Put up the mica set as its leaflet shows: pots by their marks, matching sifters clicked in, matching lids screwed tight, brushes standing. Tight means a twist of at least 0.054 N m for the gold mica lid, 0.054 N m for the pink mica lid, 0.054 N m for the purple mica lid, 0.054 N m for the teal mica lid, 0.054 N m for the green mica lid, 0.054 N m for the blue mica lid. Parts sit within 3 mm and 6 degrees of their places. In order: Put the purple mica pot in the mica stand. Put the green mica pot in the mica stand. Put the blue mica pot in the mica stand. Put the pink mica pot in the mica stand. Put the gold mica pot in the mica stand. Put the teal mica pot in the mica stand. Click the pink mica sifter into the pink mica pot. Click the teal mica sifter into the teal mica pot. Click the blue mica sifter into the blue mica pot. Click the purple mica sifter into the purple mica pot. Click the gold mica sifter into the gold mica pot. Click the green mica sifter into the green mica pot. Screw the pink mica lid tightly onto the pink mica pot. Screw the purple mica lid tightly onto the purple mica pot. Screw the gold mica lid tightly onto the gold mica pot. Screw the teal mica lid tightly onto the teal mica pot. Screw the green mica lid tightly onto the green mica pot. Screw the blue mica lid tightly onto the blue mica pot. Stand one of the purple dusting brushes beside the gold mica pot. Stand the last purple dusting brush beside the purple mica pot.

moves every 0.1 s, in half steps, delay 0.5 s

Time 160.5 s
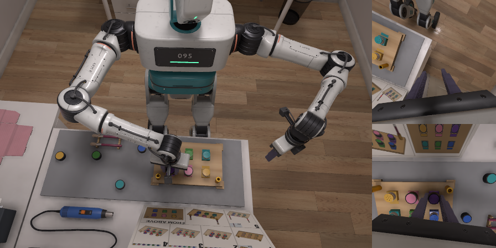C564 R500737315499600501408499539037e431655341 L599718326499600501586501552049e642658388

R502502500500564500500
R500502498500546500500
R499502498500526500500
hold
hold
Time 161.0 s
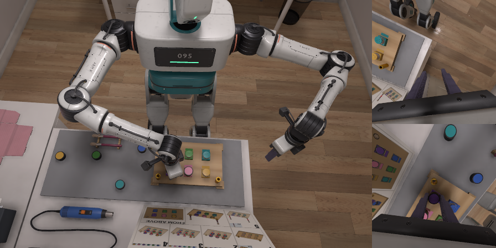C564 R500737315500600501472499596037e431654341 L599718326499600501586501552049e642658388

R500502500500502500514
R500502500500502500512
hold
hold
R500498500
R500488500
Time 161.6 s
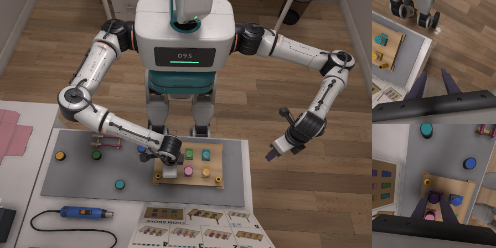C564 R500737315501600501499499600037e432653341 L599718327499600501586501552049e642658388

R498474500500498500503
R487460501500490500500
R472454506500480500500
R442466511500458500500
R414486517500434500500e418492532
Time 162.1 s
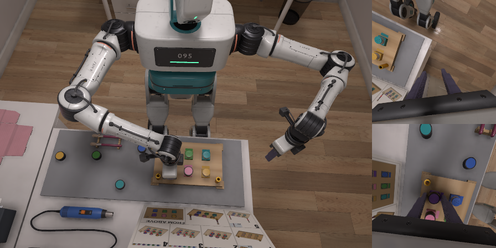C564 R500736315501600501500499600049e431652341 L599718326499600501586501552049e642658388

R388498515500418500500e403498545
R374504513502410500500e396510556
R371504517501406502500e398514566
R371502517501406502500e409510573
R373500517501406502500e415508581
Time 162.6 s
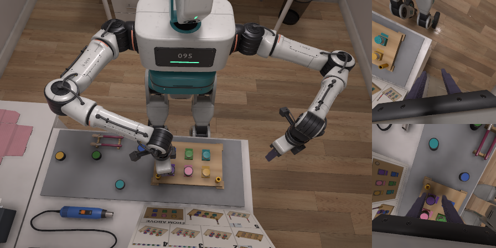C564 R491728317501600501476500597052e424649344 L599718326499600501586501552049e642658388

R373498517501406502500
R369498516501406502500
R367502516501408502500
R371502517501408502500
R378500520500406502500
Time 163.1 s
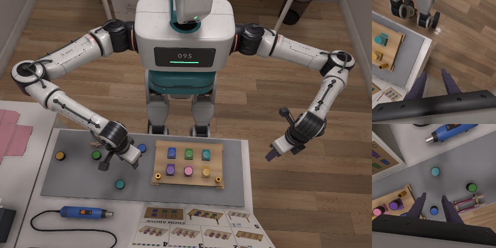C564 R453728322500600501407500538052e392651365 L599718326499600501586501552049e642659388

R380500519500408502500
R379500517500410502500
R383506516501414502500
R390512515501420502500
R416530509500438502500
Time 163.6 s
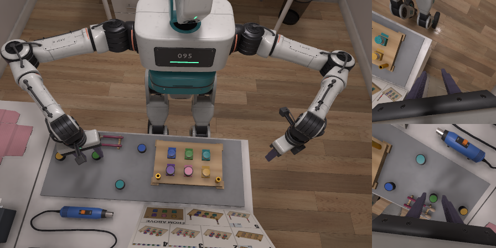C564 R418728327499600500412500453052e377656390 L599718326499600501586501552049e642658388

R448550502500462502500
R475548500500482502500
R494532499
R500516500
hold
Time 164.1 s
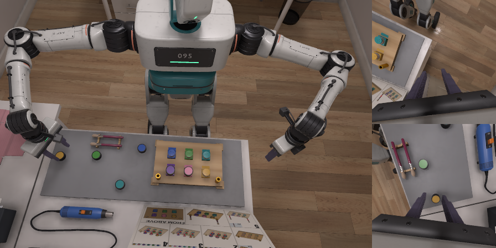C564 R388731331499600500467499406052e373660404 L599718327499600501586501552049e642658388

hold
hold
hold
R500504500
R500508500
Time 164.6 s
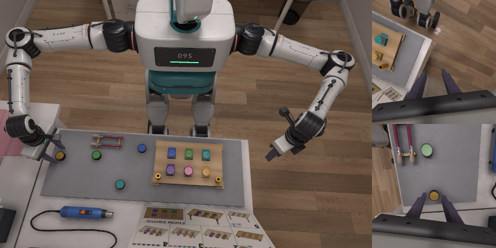C564 R385739331499600499474499403052e373661404 L599718326499600501586501552049e642658388

R500516500
R498520500
R498518500
R500512500500500500476
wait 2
R500500500
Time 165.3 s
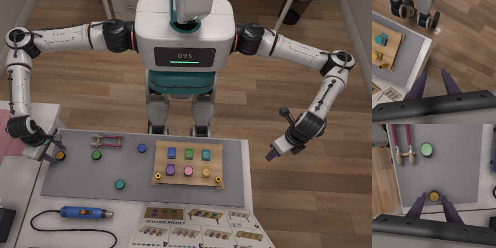C564 R385741331499600499474499403052e373661404 L599718326499600501586501552049e642658388

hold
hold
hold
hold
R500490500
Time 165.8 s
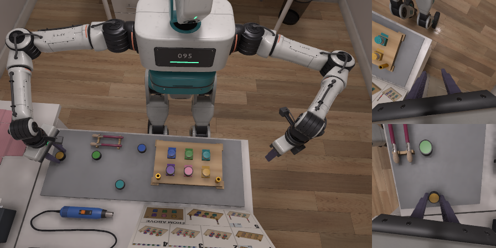C564 R385743331499600499474499403037e373661403 L599718326499600501586501552049e642658388

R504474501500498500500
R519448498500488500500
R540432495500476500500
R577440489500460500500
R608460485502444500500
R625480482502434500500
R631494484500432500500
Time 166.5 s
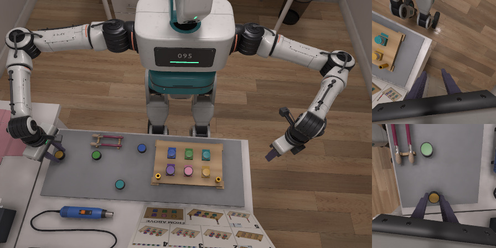C564 R387737331499600499478499403037e373661404 L599718326499600501586501552049e642658388

R631502486500430498500e531468421 Le498500500
R631502484500430498500e541462413
R629496485500432498500e547476415
R630496490500432498500e558486413
R633494486500430498500e566486413
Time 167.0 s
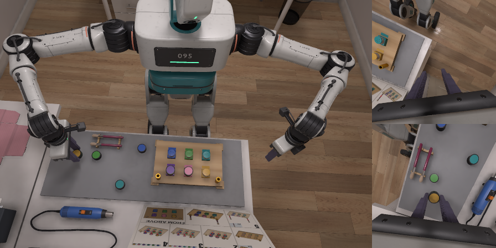C564 R415728326498600499529499404037e377659391 L599718326499600501586501552049e642658388

R634498482499430498500e578492412
R632500482500430498500e587492418
R629498485500430498500e591496427
R628498487499430498500e600496435
R630498488499432498500
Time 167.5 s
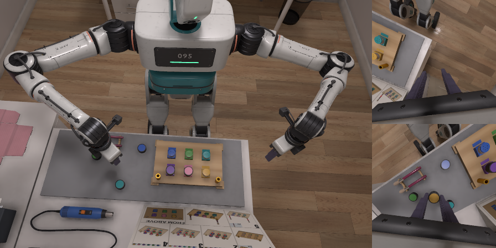C564 R448727323499600499578500437037e387652371 L599718326499600501586501552049e642659388

R630500488499432498500
R632502488499430498500
R631504484498430500500e624510470
R630506479498432500500e628512481
R623506482499434498500e619512493
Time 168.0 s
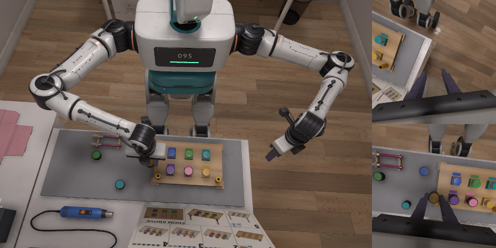C564 R487727318500600499600500506037e418650346 L599718326499600501586501552049e642659388

R610502485499438498500e608514503
R583500489499452498500e585508508
R553502492499468498500
R524512493499484498500
R505520497
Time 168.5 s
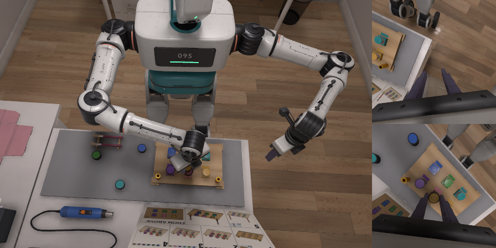C564 R520728315500600500579500561037e446653339 L599718326499600501586501552049e642659388

R498516500
R498508500
R498502500
hold
hold
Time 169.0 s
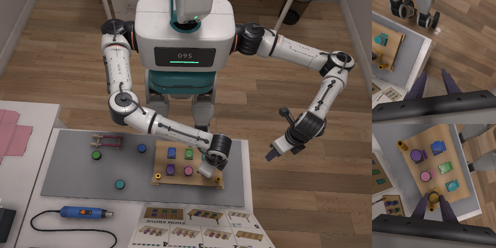C564 R536730313501600500555499583037e466656340 L599718326499600501586501552049e642659388

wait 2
R500502498
R502506499
R502512499
R500514498
R500512500
R500512500
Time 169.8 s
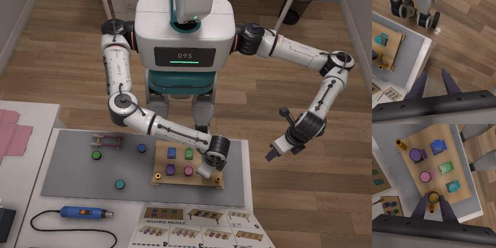C564 R536731313502600500556499583037e466657340 L599718326499600501586501552049e642659388

R500512500
R500510500
R500506500
hold
R498508500
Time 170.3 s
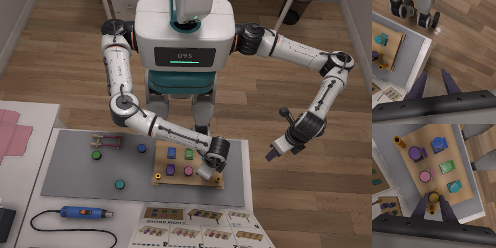C564 R536734313502600500556499583037e466659340 L599718326499600501586501552049e642659388

hold
R498508500500500502500
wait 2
R498508500500524500500
R498508501500554500500
R500508502500584500500e502496500
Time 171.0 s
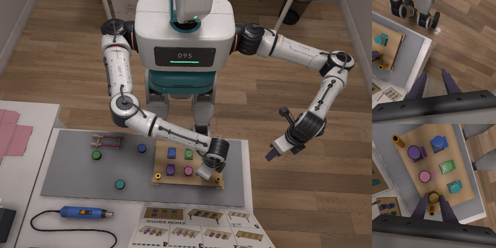C564 R536735313502600500556499583037e466659340 L599718327499600501586501552049e642659388

R500508502500606500500e502492500
R500508500500616500500e502500500
R500506500500618500500e502498500 Le500492502
R500508500500618500500
R500508500500618500500
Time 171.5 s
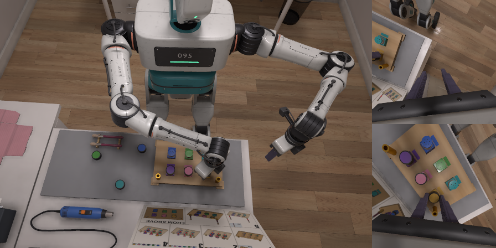C564 R536735313501600499576500565037e466660340 L599718327499600501586501552049e642659388

R502508500500618500500e500496502
R502508500500620500500e504494501
R502508500498620500500e502496500
R500508500498618500500e500498500
R500508500500618498500e502498499
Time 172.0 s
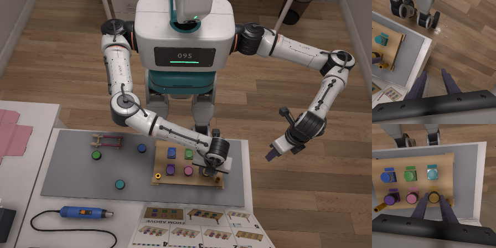C564 R535735312500600498589500454037e467658340 L599717327499600500586501552049e642658388

R500508500500618500500e500494502
R500508500500618500500
R500508500498618500500
R500506500498620500500e500496500
R500506500500620500500
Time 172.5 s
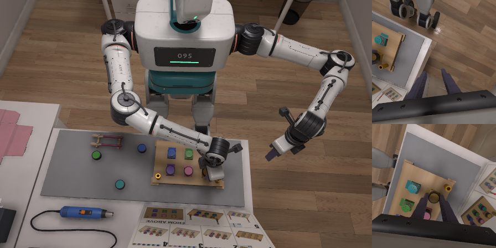C564 R535736313498600499510499401037e467656341 L599718327499600501586501552049e642658388

R500506500500618500500e506492501
R500506500500618500500
R500506500500618500500e506490501
R500506498500618500500
R500506500500618500500
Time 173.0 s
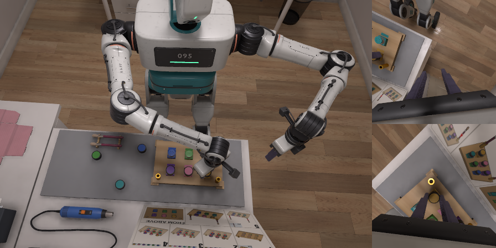C564 R535736314498600501410499456037e467655341 L599717327499600501586501552049e642658388

R500506500498620500500e506490501
R498506500500620500500
R498506500500614500514e508490502
R498506500500592500510
R498506500500566502500
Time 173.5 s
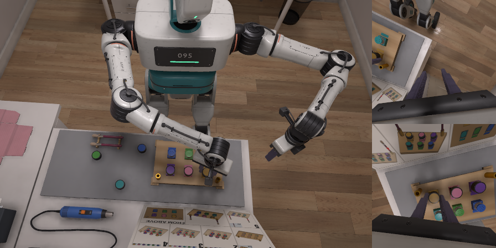C564 R536736314500600502414499551037e468652341 L599717327499600501586501552049e642658388

R500502500500536500500
hold
hold
hold
hold
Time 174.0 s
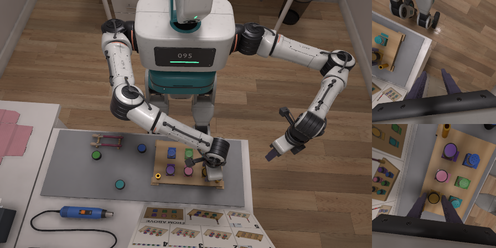C564 R536737314501600501493499600051e469650342 L599718326499600501586501552049e642658388

hold
R500500500500476500500
R498500500500448500500e498500500
R500500500500422500500
R500500498500404500500
R500500500502396500500e500510498
R500502500500394502500
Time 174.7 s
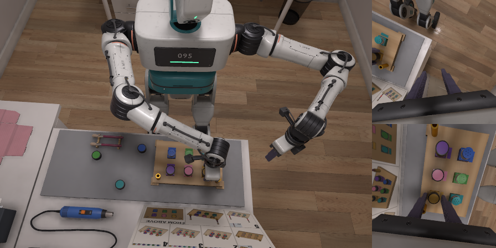C564 R536737313501600501503499600047e469650342 L599718326499600501586501552049e642658388

R502500500500394500500
R500502500500394500500
R500502500500394500500e500508498
R500500500500394502500
R500498500500394502500
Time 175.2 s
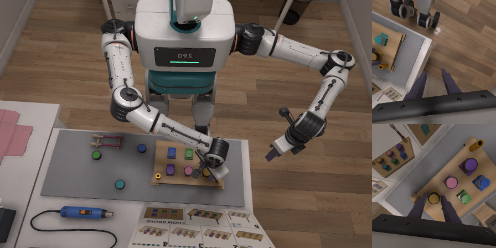C564 R536736314500600501428499569047e468652341 L599717326499600501586501552049e642658388

R500500500502396500500e500504500
R498500500502396500500
R500500500500398500488
R498502501500414500500
R498500500500438500500
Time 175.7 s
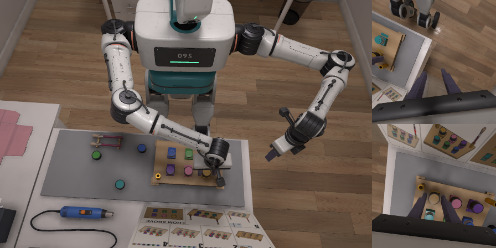C564 R536737314498600500403499476047e467655341 L599718326499600501586501552049e642658388

R500500500500468500500
R502500500500494500500
R502500500500524500500e506490501
R500500500500552500500
R500500500498580500500
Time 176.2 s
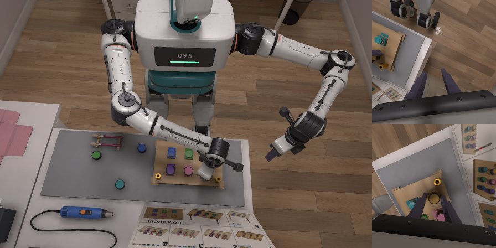C564 R535737313498600500457499410047e467657340 L599718326499600501586501552049e642658388

R500500500500602500500
R500500500500612500496e504494501
R502502500500616500500
R502502500498616500500e501488502
R500502502500614500500
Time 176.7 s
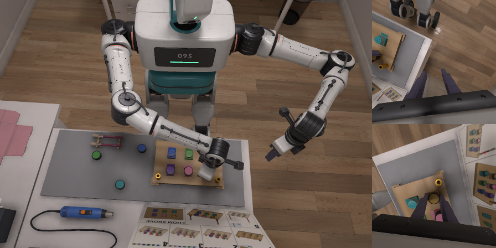C564 R535737313498600500448499415037e467656341 L599718326499600501586501552049e642658388

R500502502500614500500e501488502
R500500500500614500500
R500500500500614500500
R500502500498612500500e503486503
R500502500498600500500
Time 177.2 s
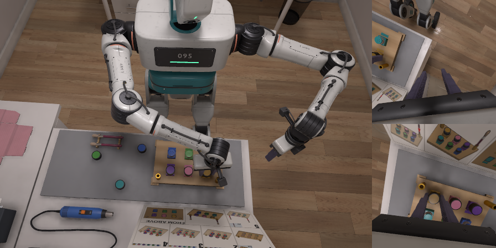C564 R536737314499600501401499512037e468654341 L599718326499600501586501552049e642658388

R500502500500584500500
R500502500500562500500
R498502500500544500500
R498502500500526500500
hold
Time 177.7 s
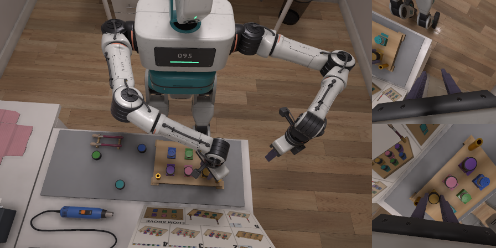C564 R536737314500600501461499592037e469651342 L599718326499600501586501552049e642658388

R498502500500504500500
hold
R496502499500502500515
R496502499500502500512
hold
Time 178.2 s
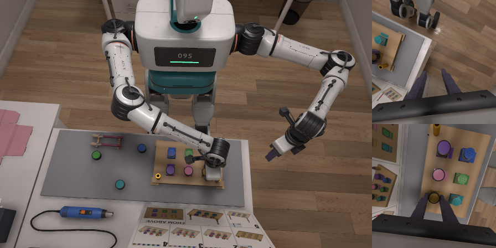C564 R537737313501600500502500600037e469650342 L599718326499600501586501552049e642658388

hold
hold
hold
R502498500
R502488500
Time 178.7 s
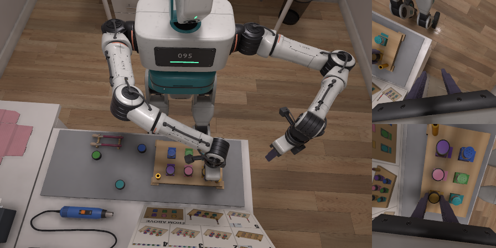C564 R537737313501600500503500600037e469650342 L599718326499600501586501552049e642658388

R500476502500498500503e501480502
R496460501500496500500
R488454499500488500500
R466468496500464500500
R443490491502440500500
R421498487502418500500e426496491
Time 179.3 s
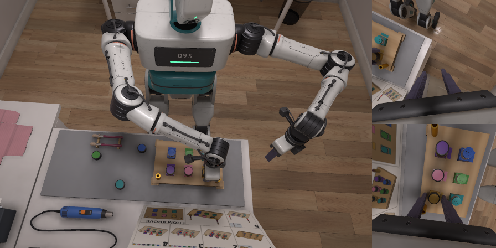C564 R536736313501600500503499600049e469648342 L599718326499600501586501552049e642658388

R404500488500404502500e413496494
R398500486500398502500e408502499
R398500486502396500500e408504505
R399500484502396500500
R399500484501396502500
